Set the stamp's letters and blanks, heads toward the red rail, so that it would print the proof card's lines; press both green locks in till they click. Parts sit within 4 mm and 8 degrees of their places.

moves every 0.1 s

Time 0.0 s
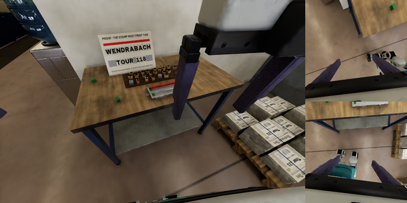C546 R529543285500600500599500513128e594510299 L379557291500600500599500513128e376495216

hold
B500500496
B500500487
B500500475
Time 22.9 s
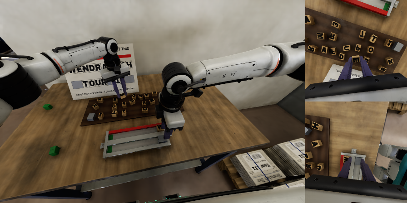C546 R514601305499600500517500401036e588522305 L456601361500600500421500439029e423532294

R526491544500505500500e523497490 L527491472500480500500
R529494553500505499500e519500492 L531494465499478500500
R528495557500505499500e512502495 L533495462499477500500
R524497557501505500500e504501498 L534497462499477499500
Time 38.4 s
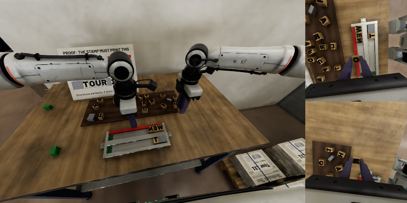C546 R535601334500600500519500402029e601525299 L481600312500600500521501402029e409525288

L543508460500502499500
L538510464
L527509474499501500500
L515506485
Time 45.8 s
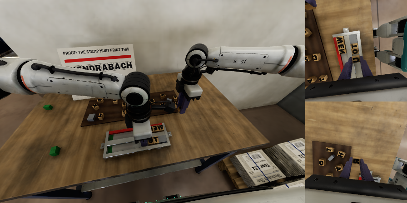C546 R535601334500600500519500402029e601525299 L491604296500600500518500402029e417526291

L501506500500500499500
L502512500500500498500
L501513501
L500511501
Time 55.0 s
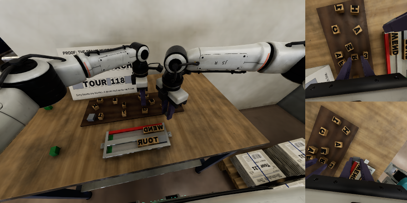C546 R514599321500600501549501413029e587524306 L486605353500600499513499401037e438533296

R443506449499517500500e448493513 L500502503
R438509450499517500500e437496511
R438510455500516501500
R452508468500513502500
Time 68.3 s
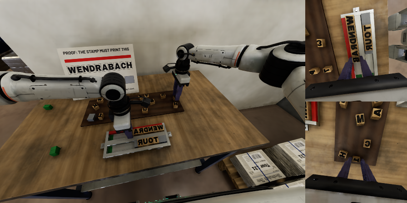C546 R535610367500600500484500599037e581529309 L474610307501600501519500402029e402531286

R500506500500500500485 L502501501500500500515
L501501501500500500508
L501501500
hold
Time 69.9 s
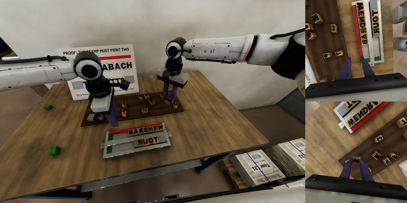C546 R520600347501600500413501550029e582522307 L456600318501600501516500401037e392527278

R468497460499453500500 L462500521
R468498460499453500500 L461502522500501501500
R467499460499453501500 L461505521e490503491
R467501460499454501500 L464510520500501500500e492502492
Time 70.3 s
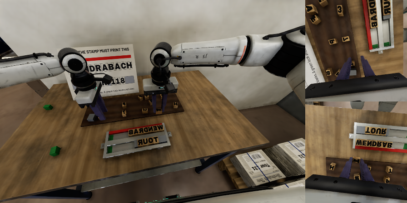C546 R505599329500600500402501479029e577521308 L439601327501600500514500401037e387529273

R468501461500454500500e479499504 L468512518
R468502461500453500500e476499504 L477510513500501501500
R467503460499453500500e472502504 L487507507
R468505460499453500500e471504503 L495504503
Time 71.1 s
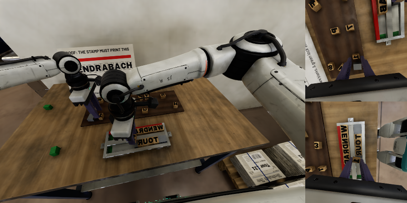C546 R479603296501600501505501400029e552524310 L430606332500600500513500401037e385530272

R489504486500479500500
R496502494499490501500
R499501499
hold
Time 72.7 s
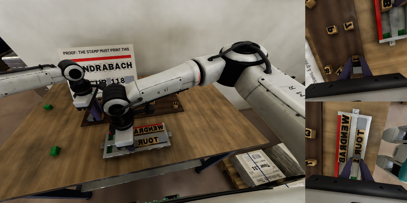C546 R478611294499600499518499402038e550529311 L430612332500600500512500401029e385533272

hold
hold
R500498500 L500498500
R500490500 L500489500500500500504
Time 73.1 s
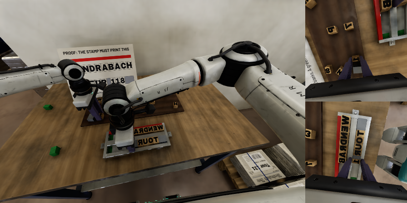C546 R478610294500600499518499402037e550529311 L430611331500600500512500401029e385533272

R500481500500501500500 L500479500
R501480504500507500500 L500478500
R502483510500516500500 L500483500
R503488522500529500500 L500490500
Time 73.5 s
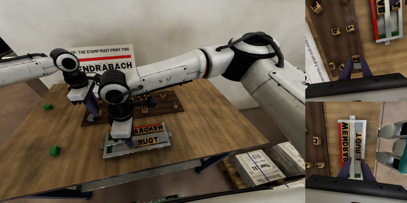C546 R478602297499600499500499400037e552525310 L430602332500600501512501401029e385530272

R505493532500540500500
R507495538501545500500
R507496541501546500500e508492499 L501500499
R507496542501546501500 L505499496
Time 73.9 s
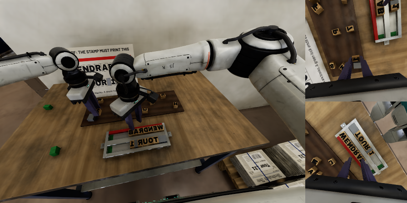C546 R481600314499600501436500423037e556522310 L430602331500600500512500401029e385529271

R507496542501546501500 L511498490
R507497542501547501500 L523496479500499500500
R507499542501547501500 L534494469499498500500
R507500541501546501500 L540494462499498500500e505493504
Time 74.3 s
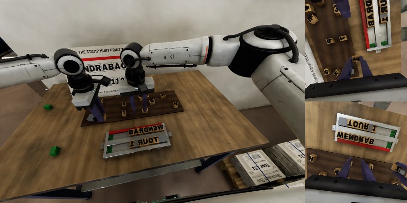C546 R484599333498600502401499485037e557522310 L442600321499600501514501401029e385528272

R507501541501546502500 L544496459e508492507
R507502542501546502500 L545500458499498499500e512495511
R507503542501546502500 L545503459499498499500e517497515
R507505542501546502500 L543507461499498499500e522499518
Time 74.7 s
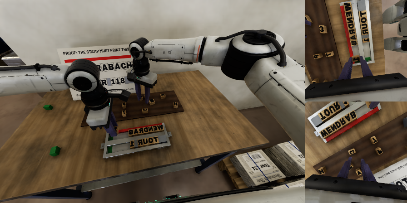C546 R487600352498600504416496554037e553524310 L462601302499600501517501401029e390526276

R507507541501546502500 L538510465
R506509539501546503500 L527509475499499499500
R505511535501543503500 L516506486
R504510525501533502500 L507503494
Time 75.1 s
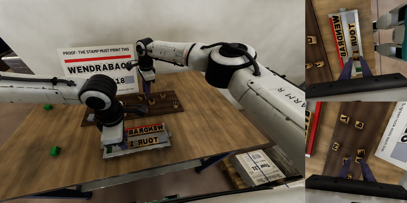C546 R490604368497600505468494594037e544530310 L472604293500600500518500402029e398527282

R502507514501521501500 L502501498
R500503506501510500500
hold
hold
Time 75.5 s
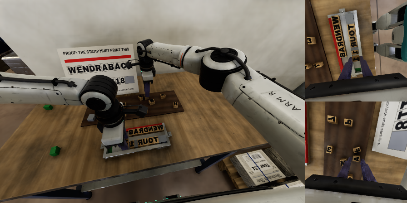C546 R490605370497600506481493598037e541532309 L472604293500600500518500402029e398527283

R500500501
hold
hold
R499502500 L500506501500500501500
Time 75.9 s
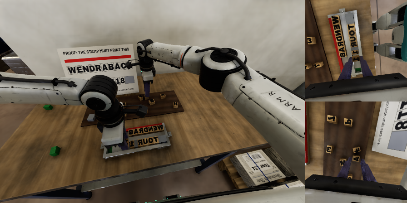C546 R490605371497600506481493598037e541532309 L472604293500600500518500402029e398527283

R498505500 L500512501500500502500
R499506500500500501500 L500514501
R500506500 L500512500
R500508500 L501509500
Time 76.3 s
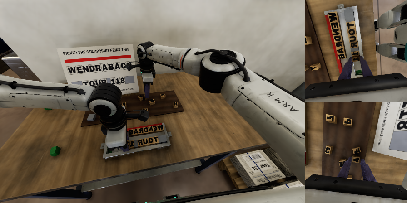C546 R490608371496600506481493598037e541533309 L472610293498600500518500402029e400530284

R499510500 L502506500
R499509501 L502504501
R500506501500500500485 L502502501500500500515
L501501501500500500508
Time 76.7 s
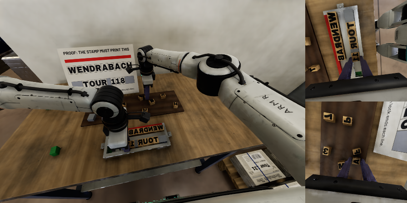C546 R490611371496600506481493598037e540535309 L473611293498600500518500402032e401531285

L501501500
hold
hold
hold
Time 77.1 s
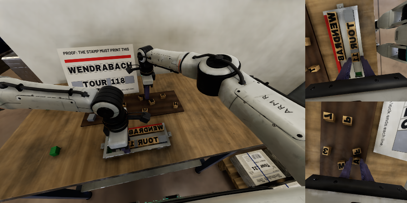C546 R490611371496600506481493598029e540535309 L473611293498600500518500402037e401531285

R500498500 L500498500
R500490500 L500489500
R500480499500499500504 L499481501
R501478496500492499500 L496479505500496500500
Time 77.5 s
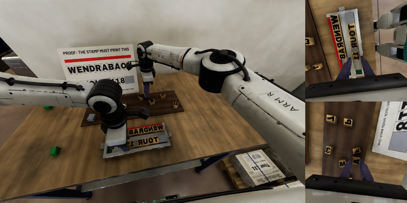C546 R490606370497600507479493597029e541533309 L473606294499600500519500402037e400528284

R502482492500484499500 L491482512500490500500
R503488484499471498500 L481487525500481500500e487491490
R505493475499460497500 L471492537501474500500e483494487
R504495469499455497500 L465494543501472500500e483499487
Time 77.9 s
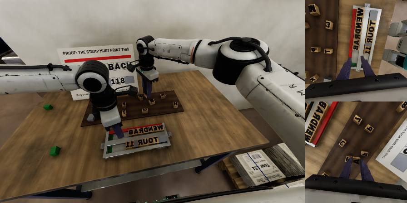C546 R492601362497600505435494575029e549527310 L463600306499600500549501413037e395525280

R502496467498454497500 L462495547500472500500e487501490
R499496466498454497500 L461496548500471500500e491501493
R496497465498454498500 L461498548501471500500e496501497
R494498465498453498500 L461500548501471500500e500501500
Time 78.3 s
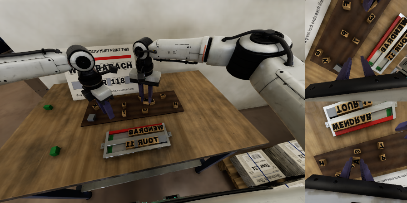C546 R491599347499600502401499514029e557524311 L445599327500600499582500442037e391526277

R492499465498453498500 L461502548501471501500
R488500464497454499500 L461504549501471501500
R485501464497454499500 L462506548501471501500
R483503464497454499500 L465510546501471500500
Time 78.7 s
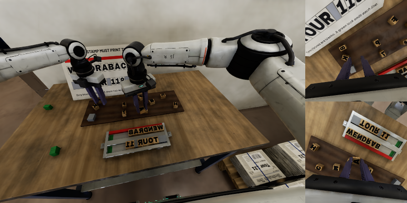C546 R485599331501600499417500445029e557524311 L428601348500600499599500484037e395528280

R481503464497454500500 L469514541502473500500
R478504463497453501500 L477513529502480501500
R476506463497453501500 L487509517501487501500
R474507465497454501500 L496504509501494501500
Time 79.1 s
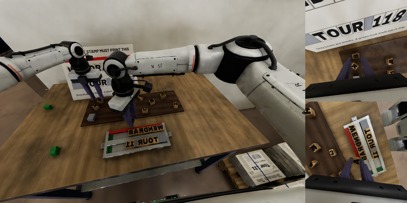C546 R475601314502600496474497404029e550526310 L419605359501600499599499511037e402533286

R475507469497457501500 L500502503501498501500
R482506477497467501500
R490503487498479501500 L500500500
R496501495499490501500
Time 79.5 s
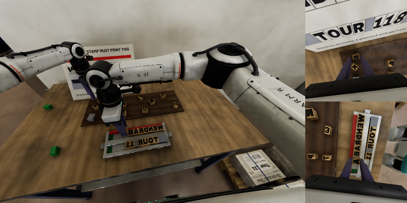C546 R469603306504600494518493402029e541529309 L419605359500600500599500512037e403533286

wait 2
R500500500
R500501500
R500506500501500499500 L500503501
R500512500 L500505501
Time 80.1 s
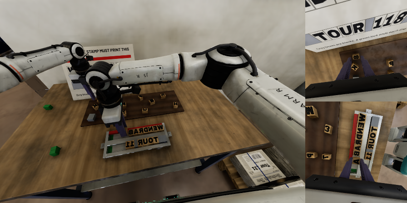C546 R468605306504600494518493402029e541530309 L419606360500600500599500512037e403533286

R500513500e499503500 L500506500
R501511500e499501500 L500506500500501500500
R501509500e499501500 L500509500
R501506500e501502500 L500511500
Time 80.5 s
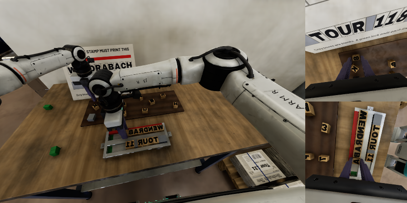C546 R469610306504600495518494402029e540531309 L419609360500600500599500511037e403535286

R502503500e502503501 L500509500e501501500
R503501501500501500515 L500506500500500500485
R502502500500501500508
R501502500500500499500
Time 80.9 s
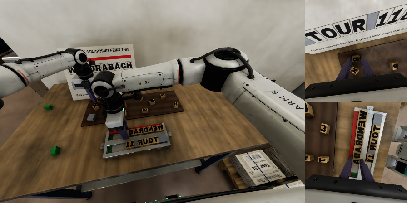C546 R469611306504600495517494402041e541532309 L419612360500600500599500511037e404535287

hold
hold
hold
R500498500 L500498500
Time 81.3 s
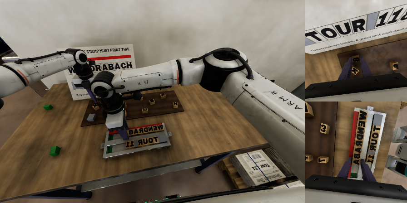C546 R469611306505600495518494402037e541532309 L419612360500600500599500511029e404535287

R500490500 L500489500
R500482500500499500500 L501479499500500500504
R504480504500495501500 L504477495500504500500
R509482511500489501500 L509480488500510500500
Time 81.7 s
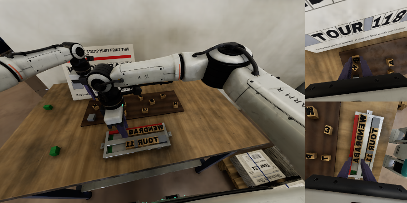C546 R470604307504600495521494402037e542529309 L420604359500600500600500509029e402532286

R517487525500481501500 L517487475499518500500
R525492536500474502500 L526491463499525500500e477490483
R531494543499470502500 L532494455499528499500e478490483
R534495546500469502500 L535495451499529499500e481494484
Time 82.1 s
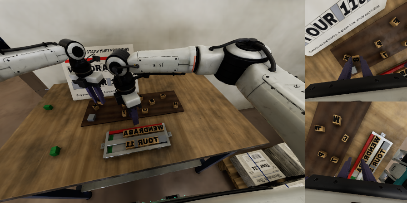C546 R480600321503600496555495417037e552528311 L431600344500600501597501474029e393528279

R534497547501469502500 L535497450499529500500e486495487
R534498547501469501500 L535498450498529500500e491495491
R534499547501469501500 L535500450498529500500
R534501547501469501500 L535502451499529499500
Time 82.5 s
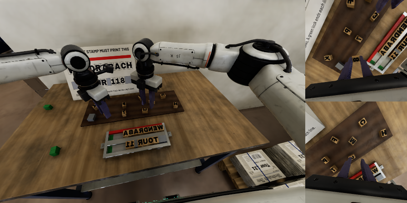C546 R495599342502600498587497451037e562529311 L446599322499600501576501435029e388525274

R534504547501469501500 L535504451499529499500
R533506546501469501500 L535506451498529500500
R532510545502470501500 L534509453498529500500e513499511
R528513540502471500500 L530510458499528499500
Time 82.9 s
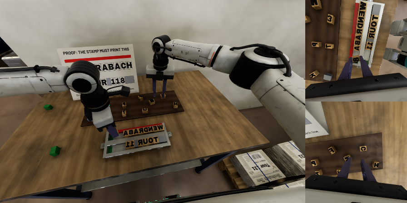C546 R510602363500600499600500495037e564533312 L461601301499600501541501409029e391526277

R519512528502477500500 L521509470499521499500
R510508516502485500500 L512506483499513500500
R504504507501493500500 L506503492499507500500
hold
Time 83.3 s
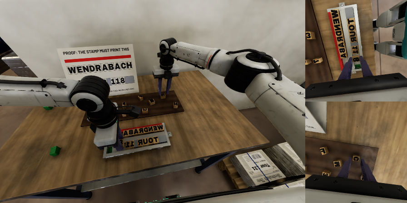C546 R516605371500600500598500520037e562535312 L467604292499600500518500402029e394527280

R499500501
hold
R500500500
hold
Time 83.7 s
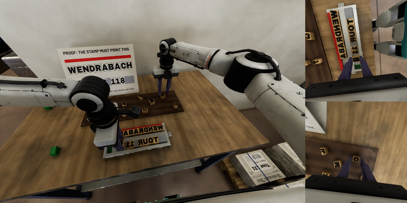C546 R516606371500600500598500520037e562535312 L468604292500600500518500402029e394527280

R500500500 L500501500
R500502500 L500506500
R499505499500499500500 L501512501501500500500
R499506499 L501513501
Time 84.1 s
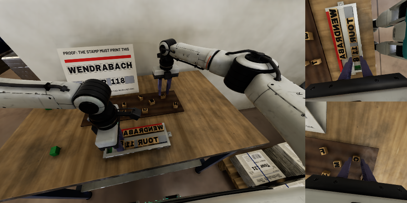C546 R516607371500600500598500520037e562536312 L468607292500600500518500402029e395528280

R500506500 L500511500
R500508500 L501509500
R500510500 L501506500
R500509500 L502503501
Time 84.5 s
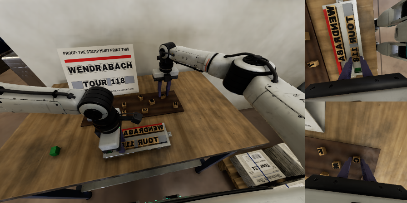C546 R516610371500600500598500521037e562538312 L468611292500600501518501402029e395530281

R500506500500500500485 L503501501500500500515
R500503500 L502501500500500500508
hold
hold
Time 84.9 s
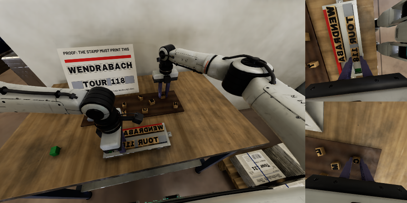C546 R516612371500600500598500521029e562538312 L469611292500600501518501402029e396531281

hold
hold
R500500500500500500504
hold
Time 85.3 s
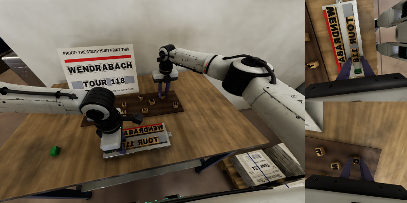C546 R516612371500600500598500521029e562538312 L469611292500600501518501402037e396531281

R500498500 L500498500
R500489500 L500489500
R499479499500501500500 L499481501500499500500
R496477494500505500500 L496480503500495500500
